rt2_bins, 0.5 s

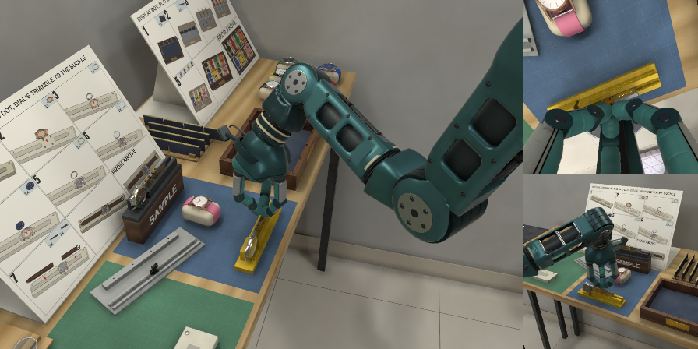R 441 -127 66, 0 0 -100, -74 -67 0, 0, tips 0 -6 151, 9 5 151, -6 3 152. Base. Camera 166 464 665, 33 -71 -63, -91 -43 0

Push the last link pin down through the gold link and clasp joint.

0 128 128 124 128 128 128 254 128 128 128 128 128 128 127 128 129 128 128 128
